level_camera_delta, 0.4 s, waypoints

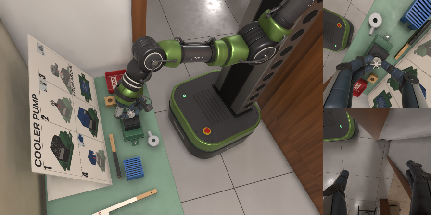R -123 910 960, 0 100 0, -89 0 -46, 126, tips 0 -75 146, 12 74 147, -12 74 147. L -45 744 416, 0 100 0, -71 0 -71, 17, tips 0 17 145, 12 -17 147, -12 -16 146. Camera 1624, 7 86 51, 100 -8 0

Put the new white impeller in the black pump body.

R500501500500500500500 L500512500500500500485t500491497i500508497m500506498
